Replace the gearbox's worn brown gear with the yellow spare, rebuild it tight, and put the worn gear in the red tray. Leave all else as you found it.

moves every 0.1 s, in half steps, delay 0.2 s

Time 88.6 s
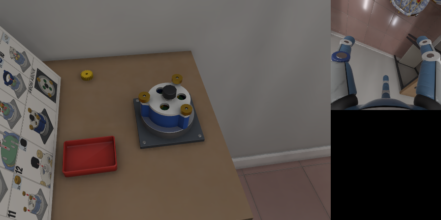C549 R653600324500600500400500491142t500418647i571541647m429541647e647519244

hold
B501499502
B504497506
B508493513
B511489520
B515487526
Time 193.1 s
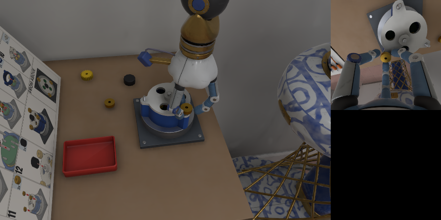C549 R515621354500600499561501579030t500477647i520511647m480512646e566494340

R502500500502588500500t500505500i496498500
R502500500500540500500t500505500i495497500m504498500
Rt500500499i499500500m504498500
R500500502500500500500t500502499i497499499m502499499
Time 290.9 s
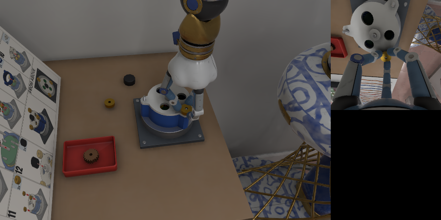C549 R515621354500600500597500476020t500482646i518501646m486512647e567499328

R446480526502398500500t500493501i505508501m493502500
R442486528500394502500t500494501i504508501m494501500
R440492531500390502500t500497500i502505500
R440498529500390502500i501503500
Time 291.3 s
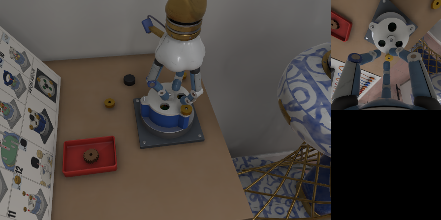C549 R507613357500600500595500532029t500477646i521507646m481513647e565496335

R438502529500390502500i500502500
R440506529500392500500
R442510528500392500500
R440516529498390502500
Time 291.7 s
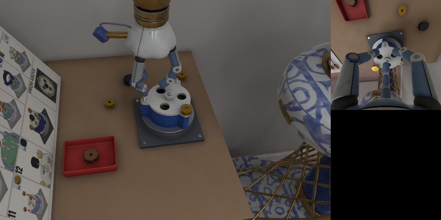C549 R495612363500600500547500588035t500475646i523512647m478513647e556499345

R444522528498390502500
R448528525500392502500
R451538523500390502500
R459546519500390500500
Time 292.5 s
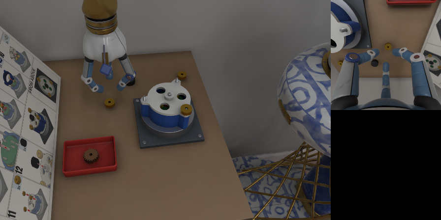C549 R472626375501600500403501526035t500474646i522513647m478513647e537516365

R500514500500484500500
R500504500
hold
hold
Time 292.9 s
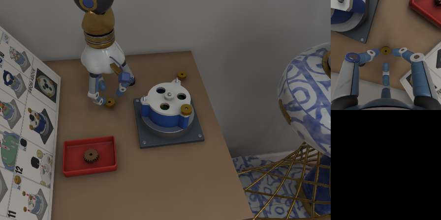C549 R470633375501600500401501490035t500474646i522513647m478513647e534520369

hold
R502514500500500502500
R502528498
R500530498
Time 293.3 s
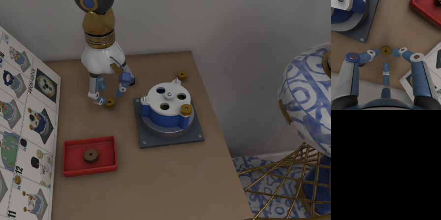C549 R470634375501600500401501490035t500474646i522513647m478513647e534520369

R500524500
R500518502
R500514500
R500508500
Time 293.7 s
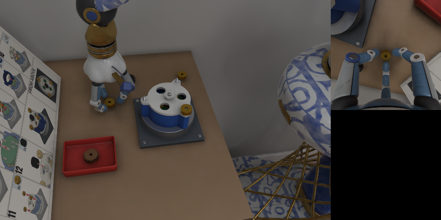C549 R470640375500600500401500490035t500474646i522513647m478513647e533523369

hold
hold
Rt500502500i498499500m503498500
Rt500504500i496498500m505497500
Rt500504500i496498500m505497500
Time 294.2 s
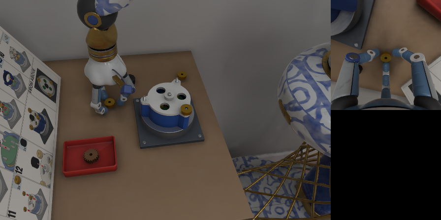C549 R470642375500600500401500490035t500474646i522513647m478513647e532525369

Rt500504500i496498500m505497499
Rt500504500i496498500m505497499
Rt500504500i496497500m505497500
Rt500502500i496497500m500499500
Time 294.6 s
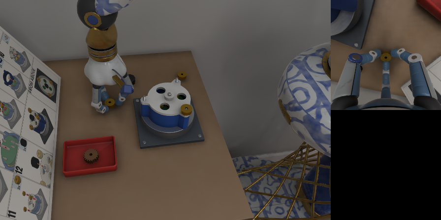C549 R470642375500600500401500490024t500479646i518510647m483510647e532525369

Rt500502499i496498498m504497498
R500500500502500500500t500507497i491495495m509494495
Rt500508496i491495494m511494494
Rm510495495
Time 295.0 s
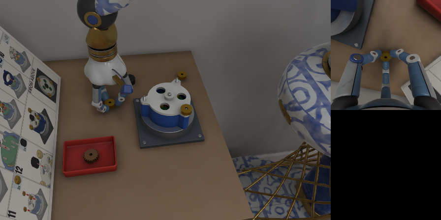C549 R470642375500600500401500490021t500481647i516509647m484509647e532524369

Ri492495496
hold
hold
R502480500500496500500
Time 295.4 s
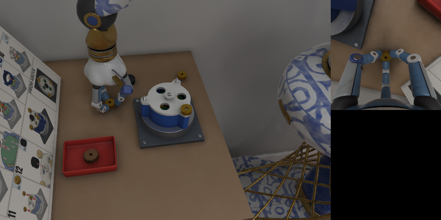C549 R470642375500600501401500490020t500482646i516509646m485509646e532525369

R502462500500484500500
R502456500500448500500
R500456500500410500500
R504456497500394498500i489494495m510494494
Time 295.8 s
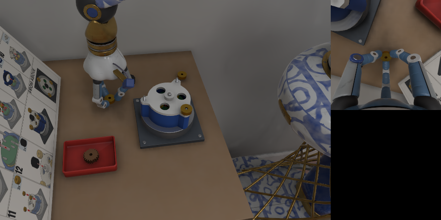C549 R471636375500600501402500479020t500482646i516509646m486509646e533522369

R509456494500392498500t500508496i488493494m512493493
R513458492500392500500t500510496i487493493m513492493
R519462491500392498500m512493494
R522466488500392498500
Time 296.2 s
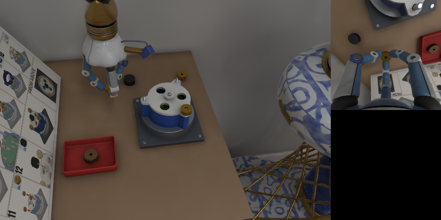C549 R472626374499600500448500415019t500482646i516509646m486508646e537515375

R526468483500392498500
R529472483500392498500
R531474482500392500500
R533478480500394500500
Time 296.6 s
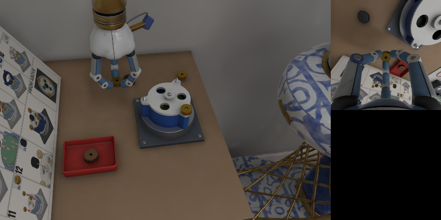C549 R477619371500600500529500404019t500482646i516509646m486508646e543510381

R535482480500392498500
R535486480500392498500
R537492479500392498500
R537500479500392498500
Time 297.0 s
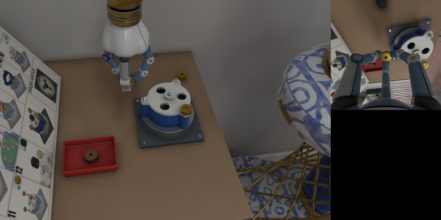C549 R484614366500600499590500457019t500482646i516509646m486508646e548505387

R533508480500398498500
R520516486500428498500e497514527
R509518494500460498500i488492494m513494493e491522530
R502510500500484500500e493516519
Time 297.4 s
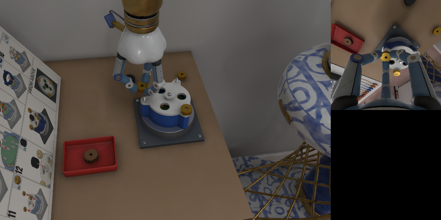C549 R492615362500600500594500533019t500482646i516509646m486508646e551504392

Rt500508496i490493495m511495494
R500500500500500500500t500506497i491495496m509496496
Rm508496496
hold
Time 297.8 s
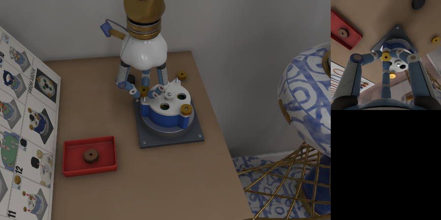C549 R492617362500600500590500544019t500482646i517509646m486509646e550507396

hold
R502500498
R501502496e499504504
R501504496500500502500e498508511
R502506500e498510511
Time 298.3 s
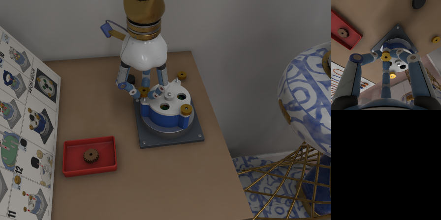C549 R492617361500600500590500544020t500482646i517509646m486509646e550507396

R500508500e495510509
R500508500e494506503
R500510500
R500510500
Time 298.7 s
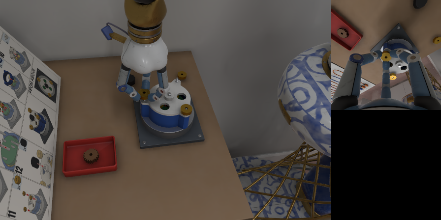C549 R492618361500600500590500544020t500482646i517509646m486509646e549509398

R500506500
Rt500507497i489494495m509495496
R500500500t500508497i487493494m511493495
hold
hold
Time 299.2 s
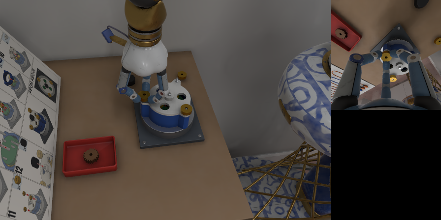C549 R493620361500600500590500544019t500482646i517509646m486509646e548510398

Rm511494494
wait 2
R500500500500548500500t500506497i490495495m508496496
R500500500500598500500
R500500500500614502500t500507497i489495495
R498500502500614502500t500508497i487495494m510495495
R500500502500614500500t500509496i486494494m511494494
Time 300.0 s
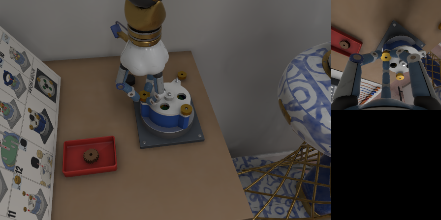C549 R492620361500600500600500509020t500482646i517509646m486509646e548508394

R500500502500616500500t500510495i486493493m512493493
R500500502500616502500t500510496
R500500502500614502500
R502498502500614500500
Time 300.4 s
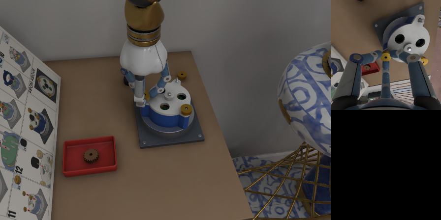C549 R492620361500600500569500428019t500482646i516509646m486508646e549504386

R502498502500614500500
R502500500500616500500
R502500500500614500500
R502500500500614500500m514494493
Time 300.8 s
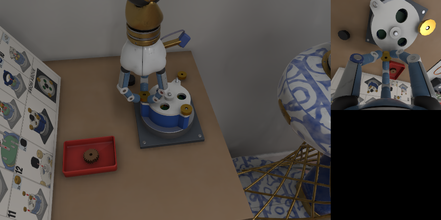C549 R492620362500600500499500400019t500482646i516509646m485508646e550501378

R502498500500616500500
R502498498500614500500
R502500498500614502500
R502500498500614502500
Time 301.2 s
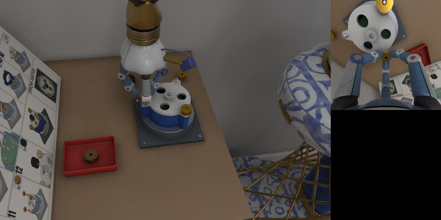C549 R492620362500600500415501447019t500482646i516509646m486509646e550500370

R500500498498614500500
R500500498498614500500
R499500496500614500500
R499500496500614500500
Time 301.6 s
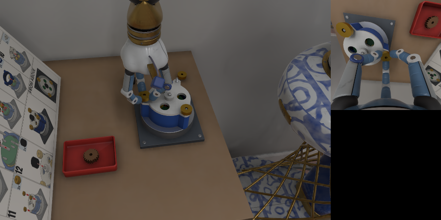C549 R492621362500600500406500533019t500482646i516509646m486509646e550500363

R500500498500614500500
R498500498500614500500
R498500498500614500500
R498500498500616500500
